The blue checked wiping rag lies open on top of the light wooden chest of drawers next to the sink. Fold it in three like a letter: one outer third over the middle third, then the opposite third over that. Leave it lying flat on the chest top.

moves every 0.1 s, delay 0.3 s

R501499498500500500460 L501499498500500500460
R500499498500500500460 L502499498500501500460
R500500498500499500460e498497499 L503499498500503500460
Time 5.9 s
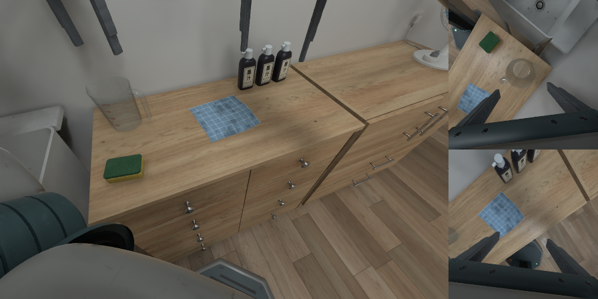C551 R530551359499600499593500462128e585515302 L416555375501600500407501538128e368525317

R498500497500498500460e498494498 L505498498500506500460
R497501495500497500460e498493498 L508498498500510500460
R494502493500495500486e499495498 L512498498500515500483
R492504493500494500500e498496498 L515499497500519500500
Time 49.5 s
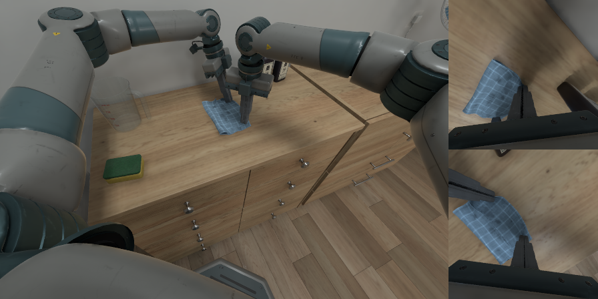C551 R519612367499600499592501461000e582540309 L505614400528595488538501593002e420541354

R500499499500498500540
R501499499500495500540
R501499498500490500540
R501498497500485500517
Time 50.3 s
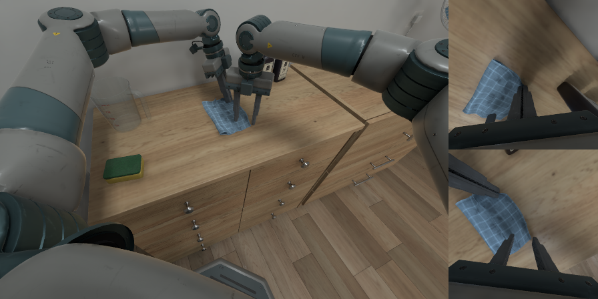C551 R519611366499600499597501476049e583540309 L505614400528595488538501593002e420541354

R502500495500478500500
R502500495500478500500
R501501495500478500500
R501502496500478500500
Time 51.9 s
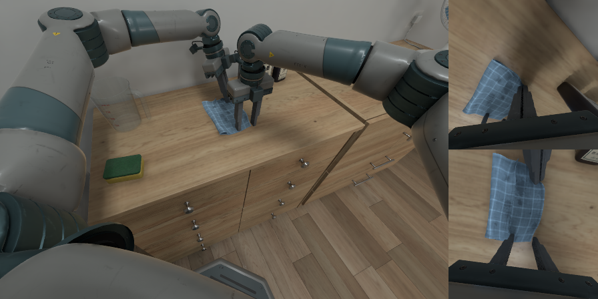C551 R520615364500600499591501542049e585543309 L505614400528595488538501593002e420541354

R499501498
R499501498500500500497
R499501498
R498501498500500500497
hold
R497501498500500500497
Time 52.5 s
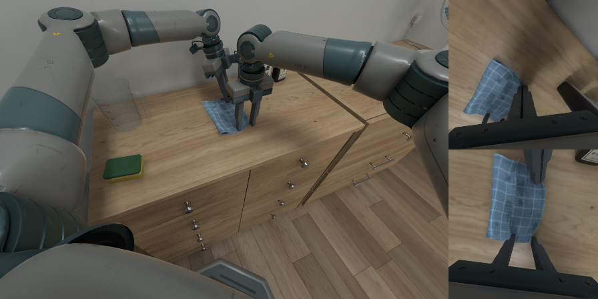C551 R519615364500600499591501542043e585544309 L505614400528595488538501593002e420541354

R497501497
R497501497500500500497
hold
R498501498500500500497
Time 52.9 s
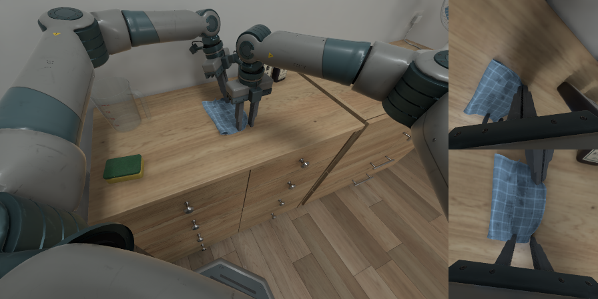C551 R519615363500600499591501542037e585544309 L505614400528595488538501593002e420541354

R498501498
R498501497500500500497
R498501497
R498501497500500500497
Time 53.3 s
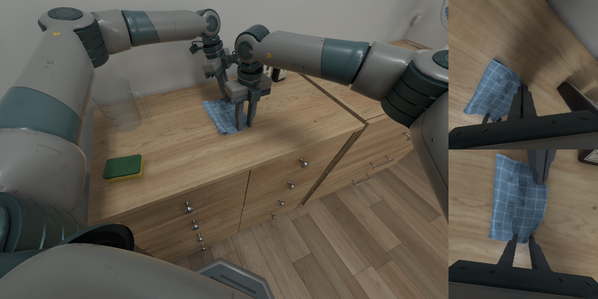C551 R518615363500600499591501542031e584544309 L505614400528595488538501593002e420541354

R498501498
R498501498500500500497
R498501497
R499501498500500500497
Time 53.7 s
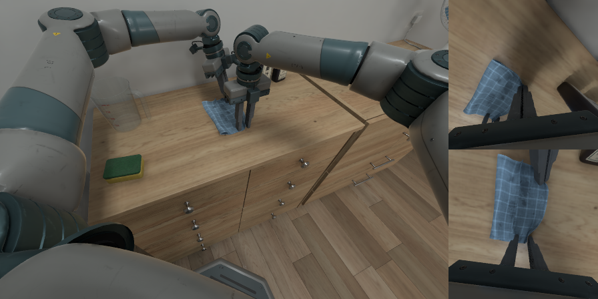C551 R517615363500600499591501542024e584544309 L505614400528595488538501593002e420541354

R499501498
R500501498500500500497
hold
R500501499500500500497
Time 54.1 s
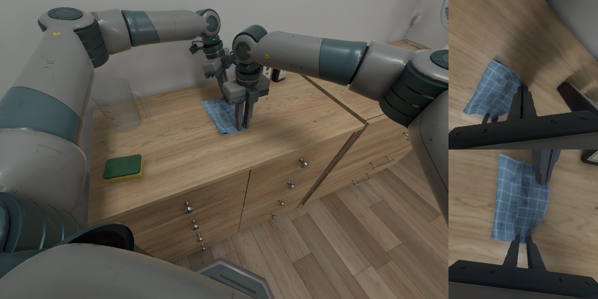C551 R517615362500600499591501542018e584544309 L505614400528595488538501593002e420541354

hold
R500501499500500500497
hold
hold
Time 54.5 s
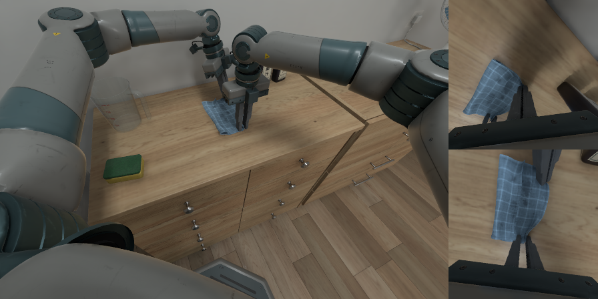C551 R517615362500600499591501542014e584544309 L505614400528595488538501593002e420541354

hold
R501501499500500500495
hold
R500502498500500500497
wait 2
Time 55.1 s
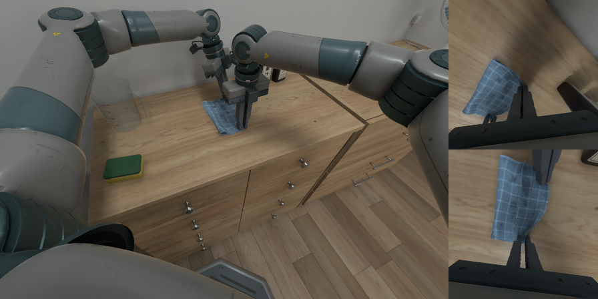C551 R517614362500600499591501542009e584543309 L505614400528595488538501593002e420541354

R501502498 L501500499
R501501499500500500497 L501499498
R502500499 L501497498500501500500
R502498499 L500495497500502500500
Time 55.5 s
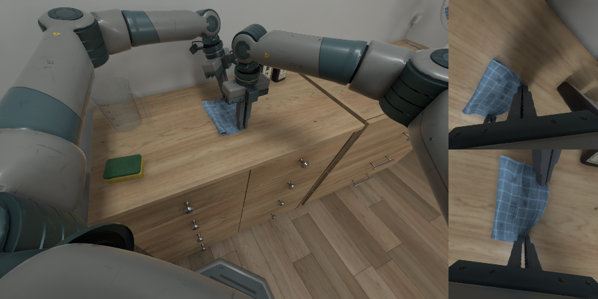C551 R516614362500600499591500542008e584543309 L505614400528595488538501593002e420541354

R503495499500500499500 L500492497501504500500
R504492499500500498497 L499490497501506499500
R503490498501501498500 L498488496502509499500
R502488498501501497500 L497487496502511498500
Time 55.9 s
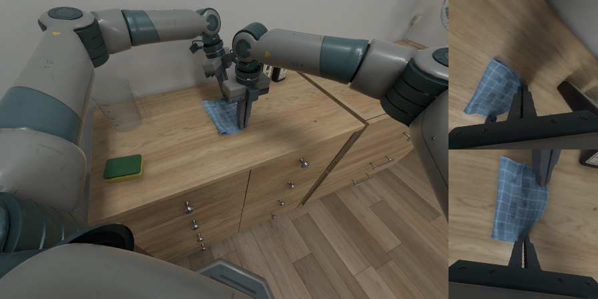C551 R517613362500600499591500542003e584542309 L505613399528595488540500592002e420541354

R501487498502500497500 L496487495502513498500
R500487498502500497504 L495488495502513498500
R498488497502500497500 L494489495503514498500
R497489497501500497500 L493490495503514498500
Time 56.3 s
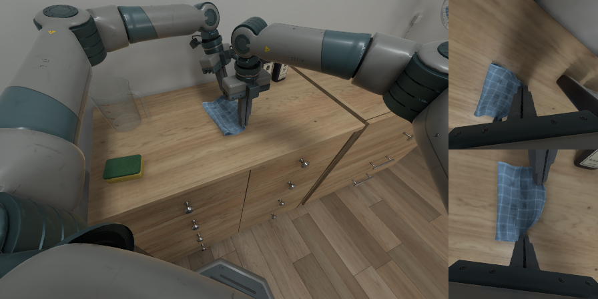C551 R517610362503600500591498541003e583540309 L504610398528595487549498587002e419540353

R496490496501500497500 L492490495503514498500e495498498
R495492496501500497500 L491491495502514498500e496497498
R494493495502500497500 L490492494502514498500e495499498
R493494495502500497500e488492501 L490493494503514498500
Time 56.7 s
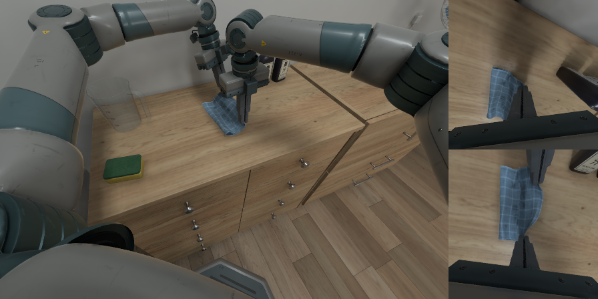C551 R516606362507600502591493542003e581536309 L501606397528595485564493576002e417539352

R493495495501500497500 L490495495503513498500
R493496495501501497500 L491496495503512498500
R494498495501500497500 L492498496502510498500
R495498496501500498500 L493498497502508499500
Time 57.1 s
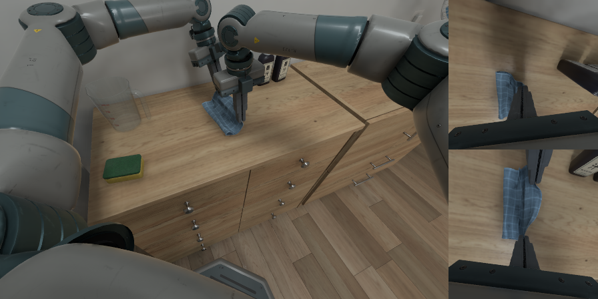C551 R512604365510599504590489541003e575533313 L496604400528595483576489564002e411539356

R497498497 L495499497501506499500
R498499497 L496499498501504500500
L498499498
R500499498
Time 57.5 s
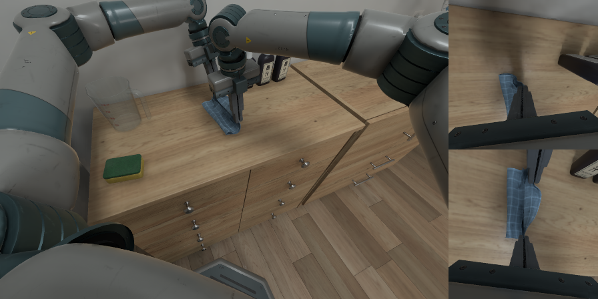C551 R510603364513599505590486541003e573532313 L493603399528594482582486556002e409539355

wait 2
R500499499500500499500 L500499499501501500500
R500499499501500499500 L500499499502502501500
R500499498502500499500 L499499499504504501500
R500499497503499498500 L498498498504506502500
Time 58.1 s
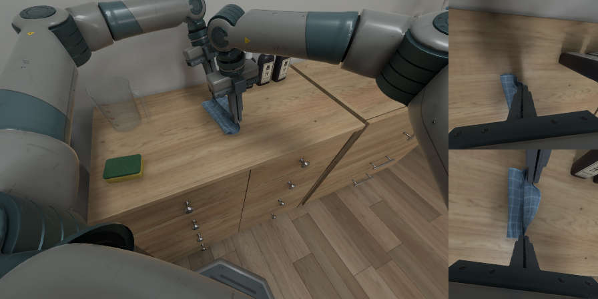C551 R509603364513599505590486541003e572532314 L493603399527594482583486554002e409540355

R500499497503499498500 L497498497504508501500
R499499497504498497500 L497499497504511501500
R499500497505498497500 L495500497504514501500
R499500497506498496500 L495500496504516501500
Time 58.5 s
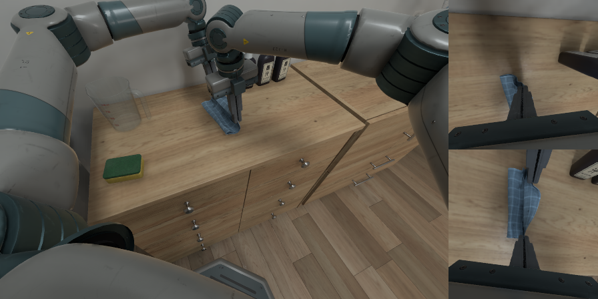C551 R509603364515599507590484541003e572531313 L492603399525595484586486549002e409539355

R498501497506497496500 L494500495503518501500e502499500
R498500497507497495500 L493500495503519501500
R498500497507497495500 L492500496503520501500
R498500497508497495500 L492500496502520500500
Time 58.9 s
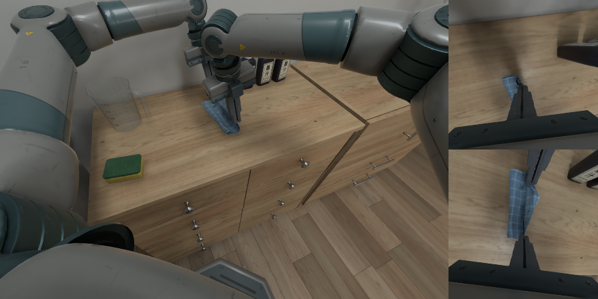C551 R509603363518597514588478542003e571529313 L491604398522596484593484533002e409539355

R498501497508497495500 L493501496502521500500
R498502497508497495500 L493501496501521500500
R498502497507497495500 L493502496501521500500
R498502497507497495500 L494502496501520499500e506502503
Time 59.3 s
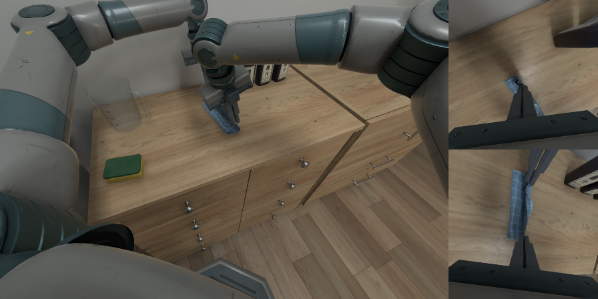C551 R508604363523594523585469543003e569527313 L488604397517597482598484510002e409540355

R498502497508497495500 L494502496501520499500
R498502497508497495500 L494502497500520499500
R498502497508497495500 L494502497500521498500
R498502497507497496500 L495503497499521498500
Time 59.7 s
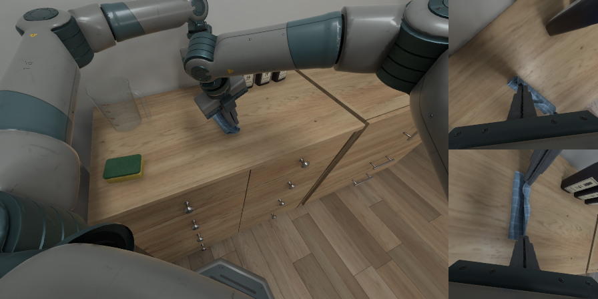C551 R507605362528590532581460543003e566525313 L486605396513597479597483485002e410540356

R499502498507497496500 L495502498499520498500
R499502498507497496500 L496502498499518498500
R500502498506497496500 L497502498499516498500
R500501498505498496500 L497502498499513498500
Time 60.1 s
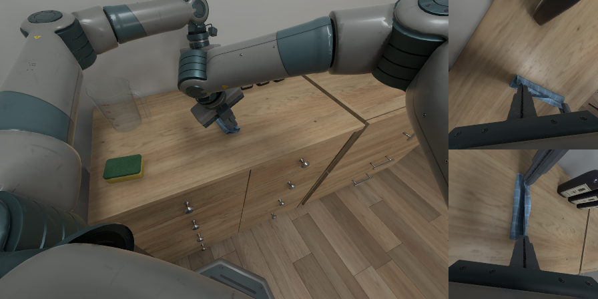C551 R508606357531585542577451542003e566524309 L487607391510597476590481461002e414543352

R500501498504498497500 L498501499499511498500e506501502
R500501498503499498500 L499501499500509499500
R500500498503499498500 L499500500501506500500
L499499500501504500500
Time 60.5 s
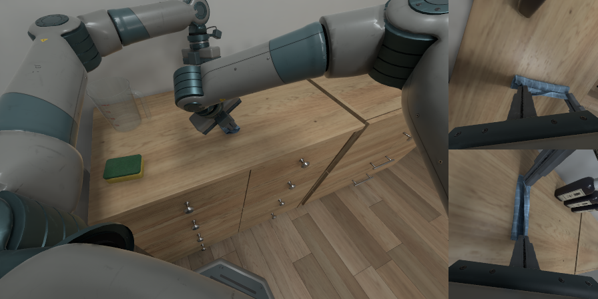C551 R508607357534581549573445540003e563524309 L486608391508596472581478445002e415544352

hold
hold
L500499499
hold
